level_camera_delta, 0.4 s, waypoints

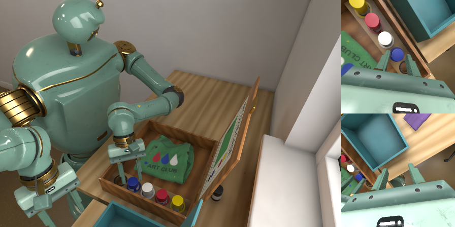R -243 509 238, 17 97 -17, -71 0 -71, 55. L -120 599 405, 13 90 -41, -95 0 -30, 42. Base. Camera 672, 1 63 78, 100 -1 0

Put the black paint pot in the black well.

R500500500 L501472505501498500500 B500500500
